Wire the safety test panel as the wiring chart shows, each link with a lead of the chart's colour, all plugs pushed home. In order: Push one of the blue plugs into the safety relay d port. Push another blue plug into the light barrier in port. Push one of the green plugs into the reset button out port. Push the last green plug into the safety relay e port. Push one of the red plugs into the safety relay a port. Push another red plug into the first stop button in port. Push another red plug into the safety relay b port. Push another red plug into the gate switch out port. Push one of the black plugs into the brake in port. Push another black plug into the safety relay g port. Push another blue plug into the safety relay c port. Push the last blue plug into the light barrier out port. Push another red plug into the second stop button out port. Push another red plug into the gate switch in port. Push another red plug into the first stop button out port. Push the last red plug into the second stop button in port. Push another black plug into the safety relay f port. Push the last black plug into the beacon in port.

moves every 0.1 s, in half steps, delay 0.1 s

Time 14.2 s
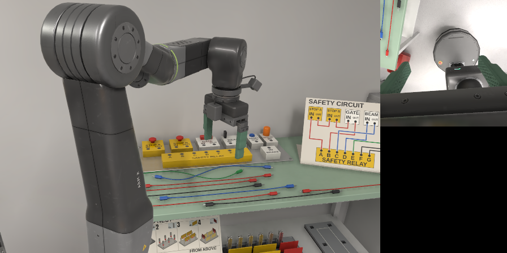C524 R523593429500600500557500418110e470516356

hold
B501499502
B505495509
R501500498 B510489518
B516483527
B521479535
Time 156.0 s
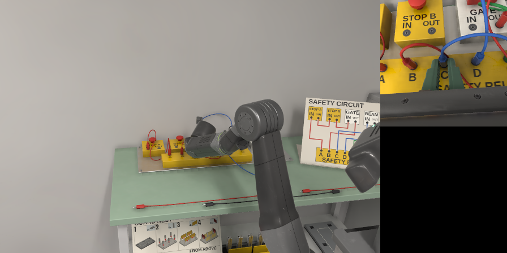C524 R509668561488572569598500518013e549581448

R501494498502500501510
hold
hold
hold
hold
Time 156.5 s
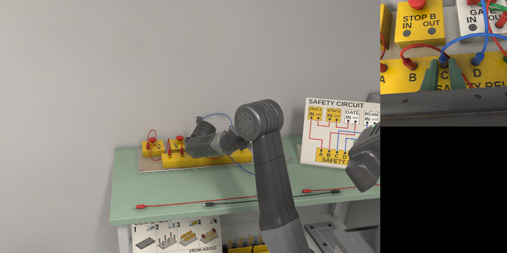C524 R509668561487571569598500518023e549581448

hold
R503494495
R504484489
R506468478501498498500
R506450466500496496500
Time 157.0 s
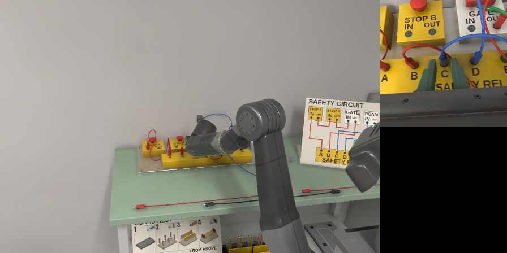C524 R509666559487571569598500518023e550580447

R509434454501492491500
R511426446502486485500
R513424440502480480500
R515424437504476477500
R527430439504478477500
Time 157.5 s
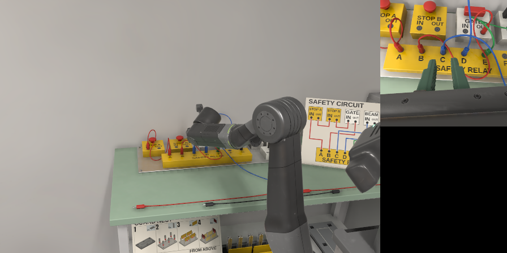C524 R512647546488571569595487530023e558574432

R545442448502480480500
R565458458502484485500
R582474465500488488500
R584490473494492487500
R577504481486494485500
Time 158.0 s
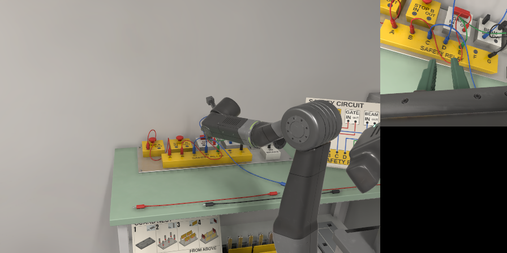C524 R528636534488572568586473544023e571570415

R564514487477496484500
R556522489471498482500
R552528491469498481500
R549530492467498480500
R549530492467500480500
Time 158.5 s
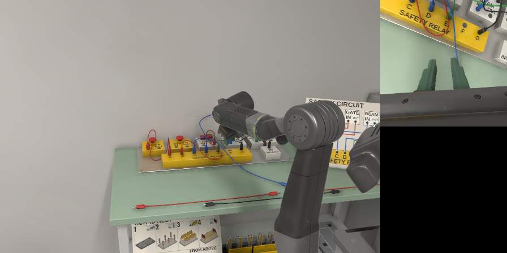C524 R544641530498587550579471554023e572570415

R549528492467500480500
R550528490467498480500
R550528490467498480500
R550526490467498480500
R550526490467498480500
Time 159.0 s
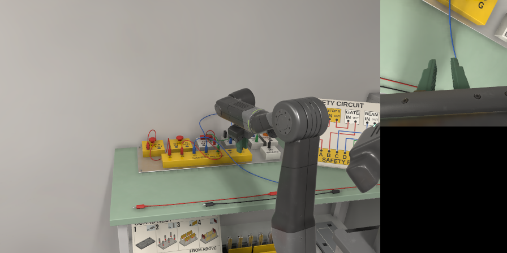C524 R557649528514597521573476563023e568571426

R550528490469500481500
R549528492469500481500
R550526490467498480500
R550526490467498480500
R550526490467498480500
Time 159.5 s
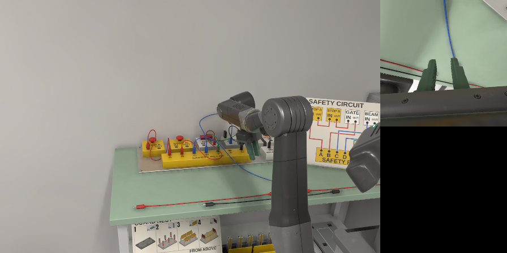C524 R570656526530595492569484571023e565575441

R550526490469498481500
R548528489469498481500
R548530489467498480500
R545530492467498480500
R542528492471498482500
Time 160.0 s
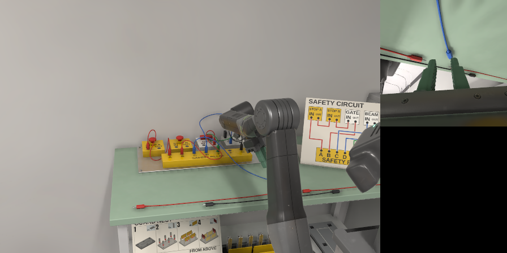C524 R583664524546582466565494575023e563582456

R536522491476498486500
R526516492483498490500
R515508495491500492500
hold
hold
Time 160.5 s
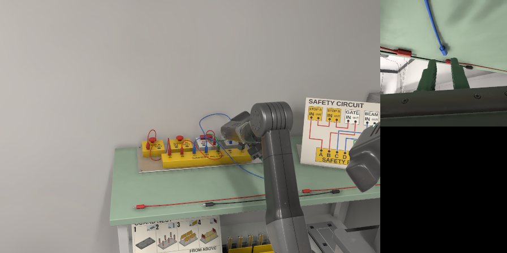C524 R590669523554570454565501576023e562588467

hold
R510506492500496500500
R520514482500490500500
R531520472502486501500
R537528466502484501500
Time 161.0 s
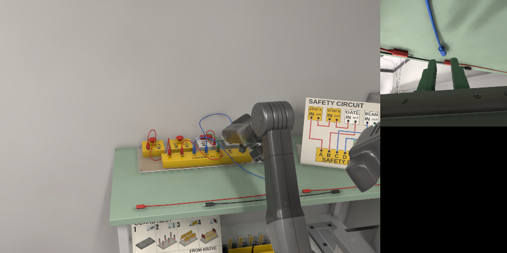C524 R593671520556570456561500579023e563588465

R531530472500488500500
R519530481500492500500
R510522492
R505514496
R502506497
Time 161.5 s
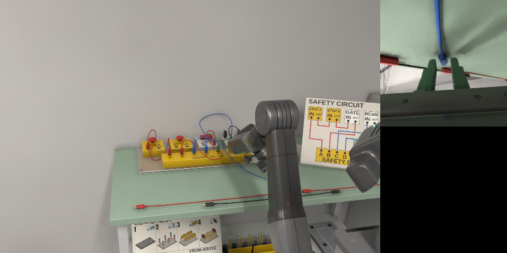C524 R599678515560570461554500584023e565585462

hold
hold
R500500500500500500477
hold
hold
R499498497
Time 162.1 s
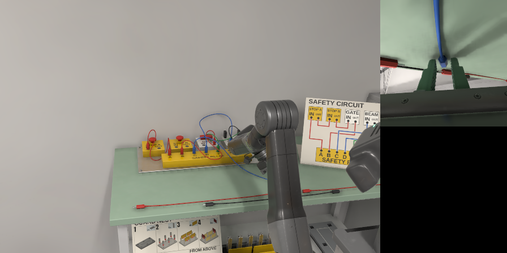C524 R599679515560570461554500584023e565586463

hold
hold
hold
hold
R501486498
R500472500502502501500
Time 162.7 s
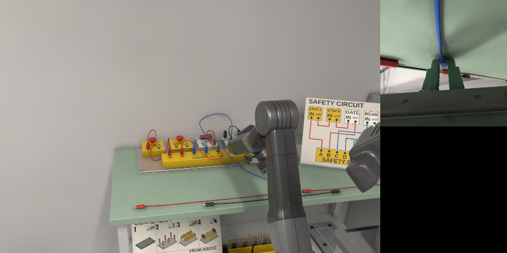C524 R599679515560570461554500584013e565585463

R496452507507504504500
R492436514512506507500
R488430523520510514500
R485432533526512518500
R482434541528514519500
